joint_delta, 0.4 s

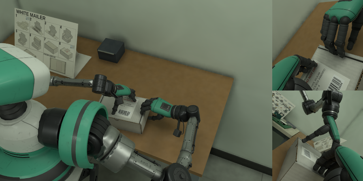R joints -16 55 9 92 132 -79 -97, 344 -304 83, 12 59 -80, 17 78 61, 26, tips 15 26 124, 21 67 125, 4 67 125, -13 68 121, -28 69 109. L joints 64 0 -84 95 35 -80 57, 361 -195 102, -7 5 -100, -82 57 9, 96, tips 15 12 123, 21 -106 124, 1 -112 124, -13 -107 122, -28 -103 103. Torso joints 337. Base. Camera -349 -481 1094, 62 19 -76, 23 -97 -6

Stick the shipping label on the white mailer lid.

R502500498498500500500501t500500500i500499500m500500500r500500500l500499500 L478500480565478455546500t500500500i500500499m505505502l500499499 B500500500
